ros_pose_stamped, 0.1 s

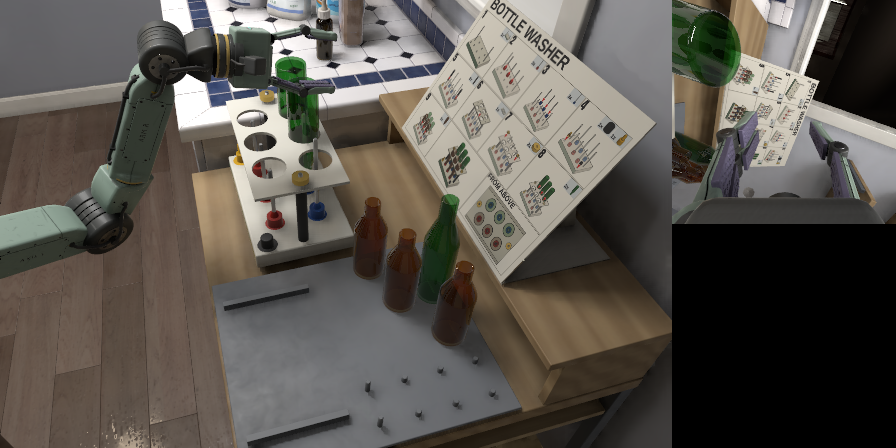R 902 177 1148, 98 0 -20, 19 30 93, 66. Base. Camera 689 -602 1582, 21 68 -70, 96 -28 1
pose: {position: {x: 0.9023, y: 0.1773, z: 1.1482}, orientation: {x: 0.458, y: 0.626, z: 0.374, w: 0.508}}
gripper: {position: 0.0656}
base: {forward: 0.0000, left: 0.0000, turn_left: 0.000}

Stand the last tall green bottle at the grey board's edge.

pose: {position: {x: 0.9172, y: 0.1282, z: 1.1401}, orientation: {x: 0.578, y: 0.546, z: 0.438, w: 0.419}}
base: {forward: -0.0001, left: -0.0001, turn_left: 0.000}
